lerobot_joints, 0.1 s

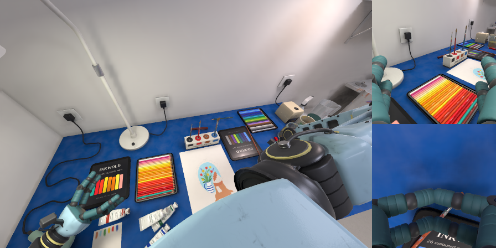R joints 39 115 -107 102 114 -22 -123, 121 -588 21, 5 0 -100, 0 100 0, 0, tips 19 -4 108, 19 5 108, -19 4 107, -19 -5 108. L joints -27 50 -9 119 142 -41 -17, 366 117 193, 38 -93 0, -93 -38 0, 112, tips 19 66 131, 19 -66 131, -19 -66 131, -19 66 131. Torso joints 699. Base. Head -34 49. Camera 115 -45 657, 54 -37 -75, -56 -83 0
{"right_j1.pos": 39.3, "right_j2.pos": 115.3, "right_j3.pos": -107.5, "right_j4.pos": 102.0, "right_j5.pos": 113.8, "right_j6.pos": -22.4, "right_j7.pos": -123.4, "right_grip.pos": 0, "right_thumb_x.pos": 18.6, "right_thumb_y.pos": -4.3, "right_thumb_z.pos": 107.9, "right_index_x.pos": 18.6, "right_index_y.pos": 5.2, "right_index_z.pos": 107.7, "right_middle_x.pos": -18.6, "right_middle_y.pos": 4.2, "right_middle_z.pos": 107.1, "right_ring_x.pos": -18.6, "right_ring_y.pos": -5.3, "right_ring_z.pos": 107.8, "left_j1.pos": -26.7, "left_j2.pos": 50.3, "left_j3.pos": -8.6, "left_j4.pos": 119.4, "left_j5.pos": 141.6, "left_j6.pos": -41.2, "left_j7.pos": -17.3, "left_grip.pos": 100, "left_thumb_x.pos": 18.6, "left_thumb_y.pos": 66.0, "left_thumb_z.pos": 131.1, "left_index_x.pos": 18.6, "left_index_y.pos": -66.1, "left_index_z.pos": 131.0, "left_middle_x.pos": -18.6, "left_middle_y.pos": -66.1, "left_middle_z.pos": 131.1, "left_ring_x.pos": -18.6, "left_ring_y.pos": 66.1, "left_ring_z.pos": 131.1, "t1.pos": 699.1, "forward.pos": 0.0, "left.pos": 0.0, "turn_left.pos": 0.0, "pan.pos": -34.3, "tilt.pos": 48.8}

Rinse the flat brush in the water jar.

{"right_j1.pos": 36.2, "right_j2.pos": 114.5, "right_j3.pos": -101.4, "right_j4.pos": 101.4, "right_j5.pos": 111.9, "right_j6.pos": -25.5, "right_j7.pos": -112.6, "right_grip.pos": 6, "right_thumb_x.pos": 18.6, "right_thumb_y.pos": -13.0, "right_thumb_z.pos": 108.9, "right_index_x.pos": 18.6, "right_index_y.pos": 13.2, "right_index_z.pos": 108.7, "right_middle_x.pos": -18.6, "right_middle_y.pos": 13.3, "right_middle_z.pos": 109.2, "right_ring_x.pos": -18.6, "right_ring_y.pos": -13.4, "right_ring_z.pos": 108.9, "left_j1.pos": -26.7, "left_j2.pos": 50.3, "left_j3.pos": -8.6, "left_j4.pos": 119.4, "left_j5.pos": 141.6, "left_j6.pos": -41.2, "left_j7.pos": -17.3, "left_grip.pos": 100, "left_thumb_x.pos": 18.6, "left_thumb_y.pos": 66.1, "left_thumb_z.pos": 131.1, "left_index_x.pos": 18.6, "left_index_y.pos": -66.1, "left_index_z.pos": 131.0, "left_middle_x.pos": -18.6, "left_middle_y.pos": -66.1, "left_middle_z.pos": 131.0, "left_ring_x.pos": -18.6, "left_ring_y.pos": 66.1, "left_ring_z.pos": 131.1, "t1.pos": 699.1, "forward.pos": -0.1, "left.pos": -0.1, "turn_left.pos": 0.0, "pan.pos": -34.3, "tilt.pos": 48.8}
